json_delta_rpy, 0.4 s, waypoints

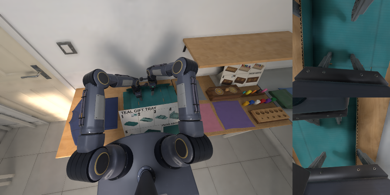R 587 -132 58, -3 0 -100, 100 3 -3, 101. L 548 -30 17, 0 -21 -98, -100 0 0, 61. Base. Head -8 58. Camera 42 -10 809, 52 -7 -85, -14 -99 0

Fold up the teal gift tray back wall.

{"right": {"position": {"x": 9.4, "y": 0.1, "z": -2.9}, "rotation": {"roll": 0.0, "pitch": 1.0, "yaw": 0.1}, "grip": 0.91}, "left": {"position": {"x": -0.7, "y": 0.8, "z": -6.4}, "rotation": {"roll": 0.0, "pitch": 0.1, "yaw": 0.4}, "grip": 0.55}, "base": {"forward": 0.1, "left": 0.0, "turn_left": 0.0}, "head": {"pan": -0.1, "tilt": 0.0}}
